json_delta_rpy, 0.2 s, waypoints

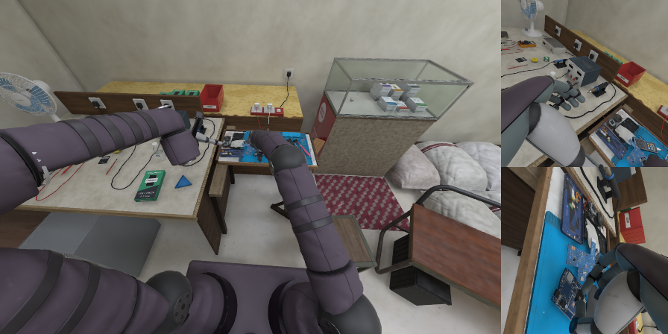R 814 -10 33, 41 -28 -87, 55 83 -1, 4, tips 17 27 122, 17 55 123, 7 37 69, -9 35 61, -22 34 55. L 558 208 329, 67 -38 -64, -44 -89 7, 114, tips 15 24 137, 21 -109 141, 4 -109 141, -13 -110 136, -28 -111 118. Camera 51 7 752, 66 4 -75, 6 -100 0

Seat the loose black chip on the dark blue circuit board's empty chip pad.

{"right": {"position": {"x": 1.5, "y": 10.5, "z": -5.9}, "rotation": {"roll": -0.2, "pitch": -0.3, "yaw": 0.0}, "grip": 0.00, "thumb": {"thumb_x": -1.0, "thumb_y": 1.0, "thumb_z": -1.0}, "index": {"index_x": 0.6, "index_y": -4.3, "index_z": -1.9}, "middle": {"middle_x": 0.0, "middle_y": -0.4, "middle_z": 0.3}, "ring": {"ring_x": 0.0, "ring_y": -0.2, "ring_z": 0.5}, "little": {"little_x": 0.0, "little_y": 0.1, "little_z": 0.0}}, "left": {"position": {"x": -0.1, "y": -0.2, "z": 0.1}, "rotation": {"roll": 0.0, "pitch": -0.1, "yaw": 0.0}}}
